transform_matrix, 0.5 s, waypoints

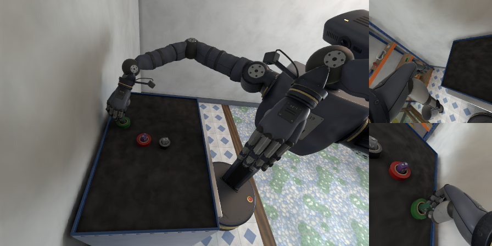R 501 -581 48, 9 -11 -99, 87 50 2, 12, tips 15 34 124, 21 60 125, 5 60 125, -13 54 122, -28 56 109. L 436 -73 319, 0 0 -100, -100 0 0, 96, tips 15 12 123, 21 -106 124, 4 -106 125, -13 -107 122, -28 -104 102. Camera 766 -86 632, -58 -35 -73, -66 74 17
right matrix: -0.491 0.867 0.090 0.501 0.860 0.499 -0.112 -0.581 -0.142 0.022 -0.990 0.048; gripper: 0.012; thumb: 0.015 0.034 0.124; index: 0.021 0.060 0.125; middle: 0.005 0.060 0.125; ring: -0.013 0.054 0.122; little: -0.028 0.056 0.109
left matrix: 0.001 -1.000 -0.001 0.436 -1.000 -0.001 0.000 -0.073 0.000 0.001 -1.000 0.319; gripper: 0.096; thumb: 0.015 0.012 0.123; index: 0.021 -0.106 0.124; middle: 0.004 -0.106 0.125; ring: -0.013 -0.107 0.122; little: -0.028 -0.104 0.102

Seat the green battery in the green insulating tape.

right matrix: -0.470 0.867 0.163 0.497 0.832 0.498 -0.246 -0.573 -0.295 0.020 -0.955 0.038; gripper: 0.000; thumb: 0.016 0.051 0.118; index: 0.020 0.049 0.121; middle: 0.005 0.054 0.122; ring: -0.013 0.055 0.122; little: -0.028 0.057 0.109
left matrix: 0.001 -1.000 0.000 0.436 -1.000 -0.001 -0.001 -0.072 0.001 0.000 -1.000 0.319
